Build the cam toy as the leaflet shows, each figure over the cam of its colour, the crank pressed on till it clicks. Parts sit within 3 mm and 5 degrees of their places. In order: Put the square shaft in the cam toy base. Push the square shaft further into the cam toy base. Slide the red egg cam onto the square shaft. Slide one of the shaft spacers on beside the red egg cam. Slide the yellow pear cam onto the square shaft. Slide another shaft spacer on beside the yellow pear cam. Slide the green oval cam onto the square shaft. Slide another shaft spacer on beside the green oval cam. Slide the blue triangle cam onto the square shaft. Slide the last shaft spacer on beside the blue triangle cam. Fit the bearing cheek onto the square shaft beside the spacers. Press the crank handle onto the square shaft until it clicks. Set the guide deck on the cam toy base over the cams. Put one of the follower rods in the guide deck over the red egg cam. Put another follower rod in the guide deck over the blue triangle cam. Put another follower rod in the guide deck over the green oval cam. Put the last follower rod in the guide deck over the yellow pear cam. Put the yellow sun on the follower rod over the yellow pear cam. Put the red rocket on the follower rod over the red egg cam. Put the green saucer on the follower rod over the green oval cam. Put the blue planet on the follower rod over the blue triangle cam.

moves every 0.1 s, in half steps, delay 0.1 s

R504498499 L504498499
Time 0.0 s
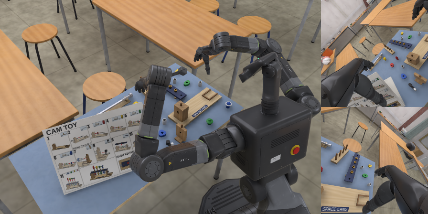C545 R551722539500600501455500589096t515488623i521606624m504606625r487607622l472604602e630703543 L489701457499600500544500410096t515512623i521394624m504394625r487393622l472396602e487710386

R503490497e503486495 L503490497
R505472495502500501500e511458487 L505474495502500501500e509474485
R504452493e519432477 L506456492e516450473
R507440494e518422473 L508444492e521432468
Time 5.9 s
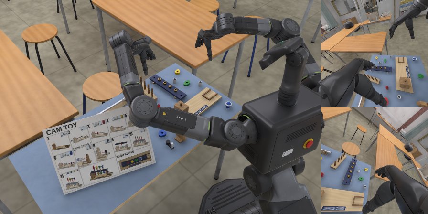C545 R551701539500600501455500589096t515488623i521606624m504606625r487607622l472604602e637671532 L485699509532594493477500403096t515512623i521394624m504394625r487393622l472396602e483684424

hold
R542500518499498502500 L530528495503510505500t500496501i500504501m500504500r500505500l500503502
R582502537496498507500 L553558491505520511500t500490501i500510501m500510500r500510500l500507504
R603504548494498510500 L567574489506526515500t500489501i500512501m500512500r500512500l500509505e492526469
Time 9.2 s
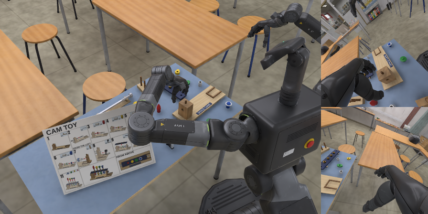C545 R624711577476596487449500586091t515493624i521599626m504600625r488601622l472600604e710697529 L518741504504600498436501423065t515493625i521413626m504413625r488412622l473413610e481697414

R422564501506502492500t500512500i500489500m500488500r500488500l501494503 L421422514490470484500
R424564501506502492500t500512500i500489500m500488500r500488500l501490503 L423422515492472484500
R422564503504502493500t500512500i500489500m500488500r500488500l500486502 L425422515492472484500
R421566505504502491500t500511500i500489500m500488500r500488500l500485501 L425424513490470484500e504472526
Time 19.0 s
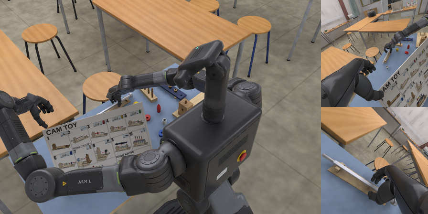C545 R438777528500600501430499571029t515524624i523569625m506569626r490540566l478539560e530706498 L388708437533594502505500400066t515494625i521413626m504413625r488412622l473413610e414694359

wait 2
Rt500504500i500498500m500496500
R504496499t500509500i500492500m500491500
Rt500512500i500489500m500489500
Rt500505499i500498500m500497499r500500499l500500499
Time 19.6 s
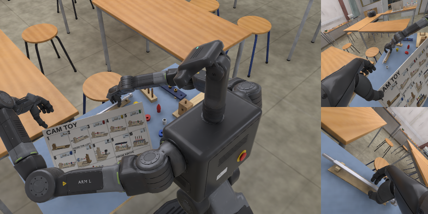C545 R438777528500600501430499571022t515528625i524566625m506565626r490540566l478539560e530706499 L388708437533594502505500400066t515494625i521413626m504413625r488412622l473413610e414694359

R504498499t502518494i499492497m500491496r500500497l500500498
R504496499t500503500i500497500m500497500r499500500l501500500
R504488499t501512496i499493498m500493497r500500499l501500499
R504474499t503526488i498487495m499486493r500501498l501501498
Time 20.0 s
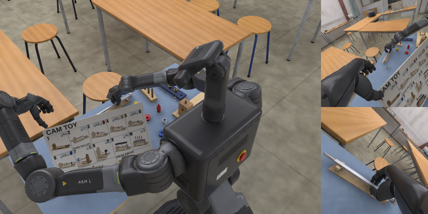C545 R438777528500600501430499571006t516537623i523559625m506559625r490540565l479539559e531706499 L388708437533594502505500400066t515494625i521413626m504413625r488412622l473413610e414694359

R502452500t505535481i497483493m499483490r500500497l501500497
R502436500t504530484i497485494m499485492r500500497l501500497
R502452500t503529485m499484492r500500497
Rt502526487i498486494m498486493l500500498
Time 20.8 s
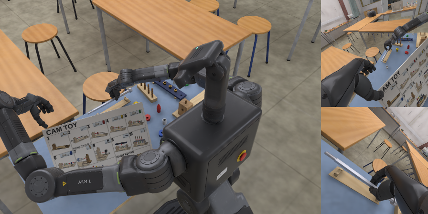C545 R438766528500600501430499571004t516538623i524558625m508557625r490540559l479539554e532701502 L387708437533594502505500400066t515494625i521413626m504413625r488412622l473413610e414694359

R519488485500524500500t500513495i499493498m499492496
R526484479500536500500t500515495m499491496r500501499l500501499
R527484477500538500500t501518493i499491497m499490495
R525484475500538500500t501519493i498491497r499501499l500501499
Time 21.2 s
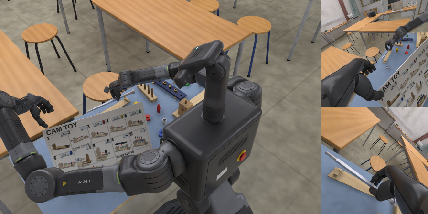C545 R441765525500600501441499581005t516537623i524558625m507557625r490541557l478541552e533700503 L388708437533594502505500400066t515494625i521413626m504413625r488412622l473413610e414694359

R525484475500538500500t501518493m499490496r499501499
R525486475500538500500t501517494
R527488475498540499500t500516494i499492497m499491496
R527488475498540499500t500515494r500501500
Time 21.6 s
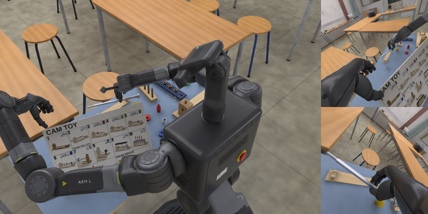C545 R446762520500600502465498594005t516537624i523558625m506557625r490542556l478542551e532699503 L388708437533594502505500400066t515494625i521413626m504413625r488412622l473413610e414694359

R525486475500538498500t500514495i499493498m500493497
R525486475500538500500t500513496i499494498e484508487
R525484475500538500500e486510487
R527486475500538498500t500512496i499495498m499494497e484502487
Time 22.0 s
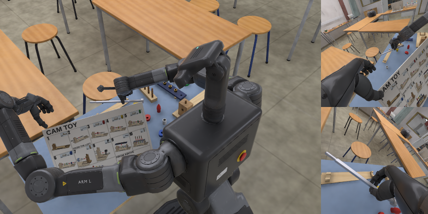C545 R451760515500600501493499600005t516537624i523557625m507557625r490543556l478542551e530700501 L388708437533594502505500400066t515494625i521413626m504413625r488412622l473413610e414694359

R527484477500538498500t500511496i500496498e483486490
R528486479500538500500t500509497i500497499m499495498e483486492
R528488479500538500500e483488490
R527490477498538500500t500511496i499495498m500494497e483488490
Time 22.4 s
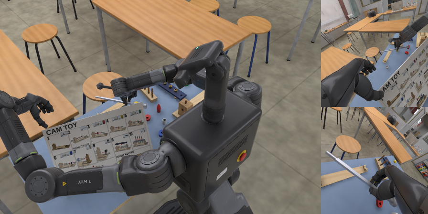C545 R456757510500600501521499598005t516537624i524558625m506557625r490543556l478542551e527699499 L388707437533594502505500400066t515494625i521413626m504413625r488412622l473413610e414694359

R525488475498538500500i499495498e483484490
R527490475500538498500e483484490
R527492477500538498500t500513496e485486491
R527492477500540500500t500515494i499494498m499493496e485486491
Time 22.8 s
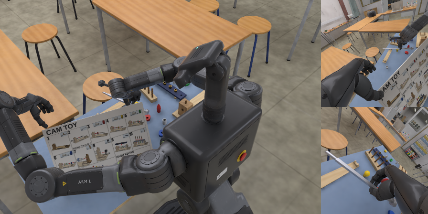C545 R460756504500600500547500589005t516537624i524558625m506557625r490543556l478542551e525696498 L388708437533594502505500400066t515494625i521413626m504413625r488412622l473413610e414694359

R525494477500540500500t501516494i499493498m499492496e490486492
R525496477498538500500e488488493
R525498477498538499500t501516494m500491496e490490494
R525498477498538499500i498492497e490488494
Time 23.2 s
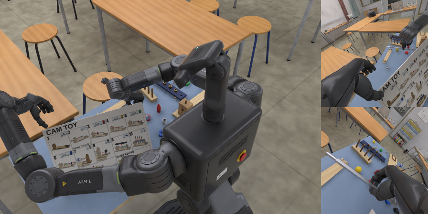C545 R465755499500600500570500572005t516537624i524558625m505557625r490543556l478542551e523693496 L388708437533594502505500400066t515494625i521413626m504413625r488412622l473413610e414694359

R527498477500538500500e495490497
R527500477500538500500t501515495i499493497m500492496e498490499
R527502475498538500500e498492500
R525504475498538500500e498492500
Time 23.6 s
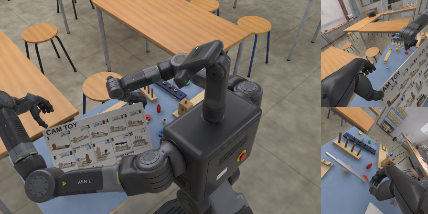C545 R470756495500600500587500550005t516537624i523557625m506557625r490543556l478542551e522691496 L388707437533594502505500400066t515494625i521413626m504413625r488412622l473413610e414694359

R525504475500538500500t501514495i499494498e500492502
R527506475500538500500e503492503
R529510474498538500500t500513495i499495498e506494507
R527510475498538500500m499493497e506492507
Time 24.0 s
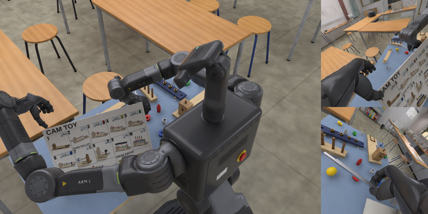C545 R474757489500600500597500524005t516537624i524557625m507557625r490543556l478542551e523689497 L388708437533594502505500400066t515494625i521413626m504413625r488412622l473413610e414694359

R527510477498540499500e506492507
R527508477500540498500t501515495e508490508
R527508477500538500500t501517494i498493498m499491496e513494511
R527510475498538500500e520504516
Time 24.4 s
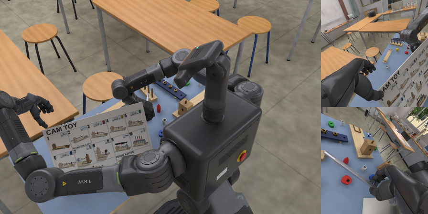C545 R479760484500600499600500496005t516537624i524558625m506557625r490543556l478542551e525687499 L388708437533594502505500400066t515494625i521413626m504413625r488412622l473413610e414694359

R527510477498538500500
R527510475498538500500t501515495
R525508477500538500500
R527508477500538500500t501513495i499494498m500493496
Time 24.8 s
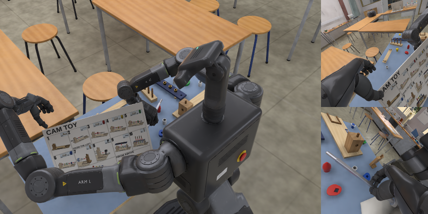C545 R484762480500600499595500469005t516537624i523558625m506557625r490543556l478542551e529689503 L388708437533594502505500400066t515494625i521413626m504413625r488412622l473413610e414694359

R527510477498538500500t501512496m500493497
R527510477498538500500t500511496i499495498m500494497
R527510477500538500500t500510496
R522506480500530500500t500510497i499496499
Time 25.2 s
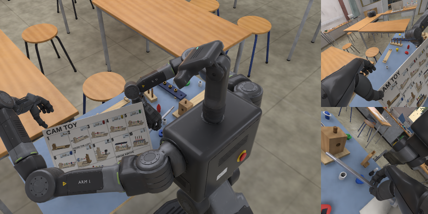C545 R489765475500600499583500444005t516537624i523558625m507557625r490543556l478542551e536692507 L388708437533594502505500400066t515494625i521413626m504413625r488412622l473413610e414694359

R512500489498516500500t501512496m499494497
R503498497t501516495i499494498m499492497
Rt501515495
Rt500514495
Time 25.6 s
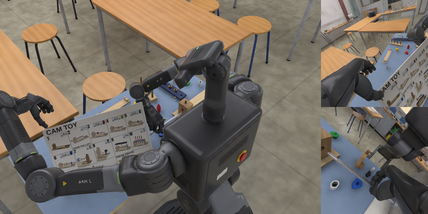C545 R492766472499600499574500433005t516537624i523558625m506557625r490543556l478542551e540693509 L388708437533594502505500400066t515494625i521413626m504413625r488412622l473413610e414694359

Rt500511496i500494498m499493496
R504498501502498500500t500509497i500495499m500494497
R507498502503494497500t500508498i500496499m500495498
R507496502503494495500m500496498
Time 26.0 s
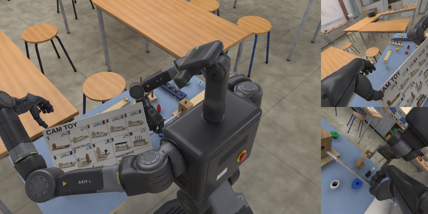C545 R492766473500600499574500433005t516537624i524558625m506556625r490543556l478542551e540693509 L388708437533594502505500400066t515494625i521413626m504413625r488412622l473413610e414694359

R507496502503494495500t500507498i499497499
Rt500506498i499499499m499497498l500500501
R504498501501498498500t500504499r500499501
Rm500498499r500499503l501499502
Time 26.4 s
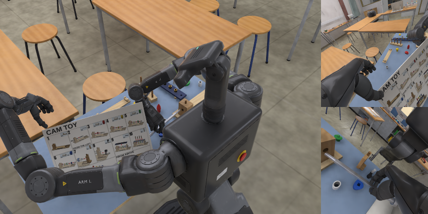C545 R493766473503600501577499436006t516536625i524558625m506557625r490543556l478542551e539692508 L388708437533594502505500400066t515494625i521413626m504413625r488412622l473413610e414694359

Rt500508498i500497500m500497499l501499502
Rt500512496i499495499m500495498r500500501l501500501
R504498501499500502500r500501498l500501499
R509496504497500505500t500509497i499495498m500494498
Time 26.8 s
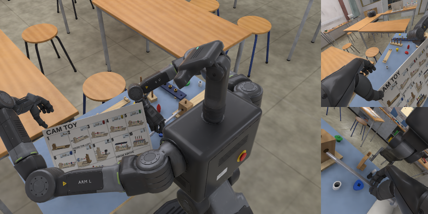C545 R493766473504600501577498436006t516537625i524558626m506557625r490542559l478541553e538692508 L388708437533594502505500400066t515494625i521413626m504413625r488412622l473413610e414694359

R512494507497500505500t500507498i500496499m500495498
R515494509t500506498i500497499
R513498509t500505498i500498499m500496498r500499501l501499501
R513498509t500504499m500497499r500499502l501499502
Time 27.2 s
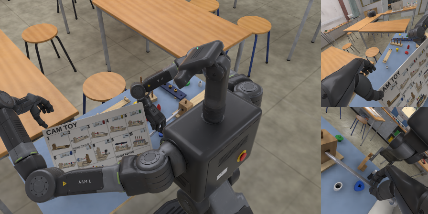C545 R494765474501600500577499436006t515536624i524558626m506557626r490543557l478542552e541692509 L388708437533594502505500400066t515494625i521413626m504413625r488412622l473413610e414694359

R510498508i500499500r500499503
R508498506t503509498i499498500m499496499
Rt503510497i499497499m499496498r500500499
Rt503507498l500500499
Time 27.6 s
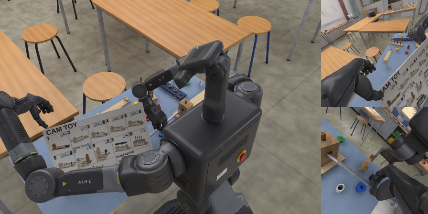C545 R496765476501600500577499437007t514536625i524558626m506557626r490542560l479541554e543692510 L387708437533594502505500400066t515494625i521413626m504413625r488412622l473413610e414694359

Rt502505499i500498499m500496498r500500499
R502498500t502504499m500497499r500500501l500500501
R497498495r500499502
R493496487r500499502l501499502
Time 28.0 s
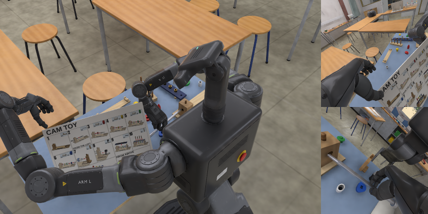C545 R496765476501600500577499437007t515535625i524558625m506557626r490542559l478541553e543692510 L388708437533594502505500400066t515494625i521413626m504413625r488412622l473413610e414694359

R487496483t501504499i500499500m500498499r500499502l501499502
R487496483r500500502
R493498489t500503499l500500502
R499498496t499501500m500501500r500500502
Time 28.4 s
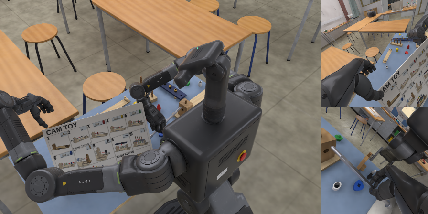C545 R493765473501600500577499437005t516537624i524558626m506555625r490541562l479540556e540692509 L388708437533594502505500400066t515494625i521413626m504413625r488412622l473413610e414694359

Rt499499500r500499503l500499503
Rr500499503
Rr500500502l500500502
Rt500499500r500500501
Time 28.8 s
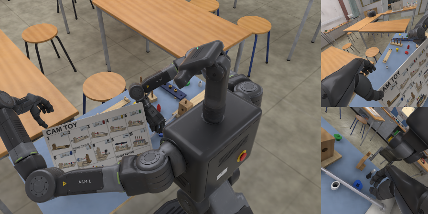C545 R493765472501600500577499436004t515538624i524557625m506556625r490540565l479539559e540692508 L388708437533594502505500400066t515494625i521413626m504413625r488412622l473413610e414694359

hold
hold
hold
hold
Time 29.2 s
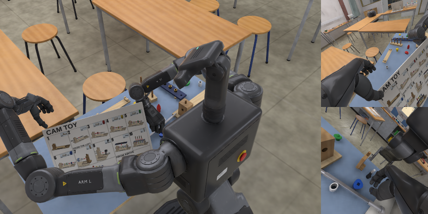C545 R493765472501600500577499436005t515537624i524557625m506556625r490540566l478539560e540692508 L388708437533594502505500400066t515494625i521413626m504413625r488412622l473413610e414694359

R493506506500502500500t500497500i500503500m500504500 L547492505495490503500
R484512510t500491500i500509500m500509500 L593486510489480505500e503502456
R482516511502502501500m500509500 L616484510487476507500
R482514511502504501500 L612484509487476505500
